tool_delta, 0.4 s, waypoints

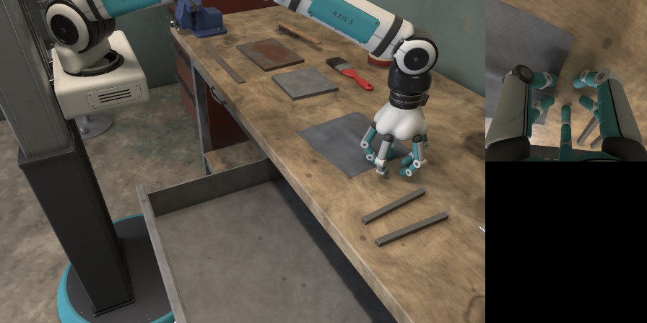R 314 535 633, 4 100 -7, -14 -6 -99, 50, tips 0 -36 143, 29 -9 142, 19 26 142, -19 25 142, -27 -9 142. Camera 702, -2 63 77, 100 3 0

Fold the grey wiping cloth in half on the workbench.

R497498502499500500513t500494504i510497505m506508505r494509505l487496505
